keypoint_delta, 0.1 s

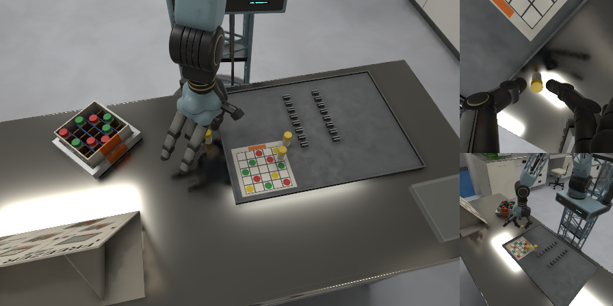R -59 660 456, 0 100 0, -60 0 -80, 31, tips 0 -28 176, 30 124 157, 0 26 178, -30 124 157. Camera 1583, 0 86 51, 100 0 0

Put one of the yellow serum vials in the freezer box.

R500499500495501494504501505t500505500i500500500m500495500r500500500
